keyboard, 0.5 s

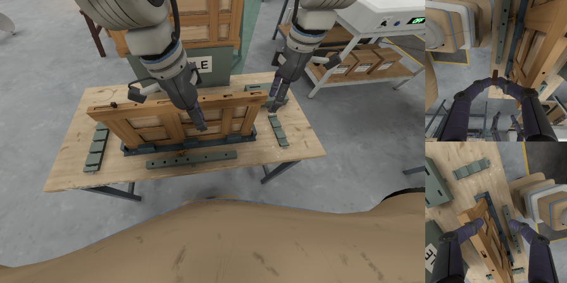R 171 299 297, 0 100 0, -24 0 -97, 45, tips 0 -31 146, 0 30 146. L -27 273 209, 25 97 7, -27 0 96, 3, tips 0 7 145, 0 -12 146. Base. Camera 610, 0 88 48, 100 0 0

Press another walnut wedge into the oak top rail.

R> d1 w1 L> d1 w1 x3 index 0 1 -1 B 85 -86 -0.2
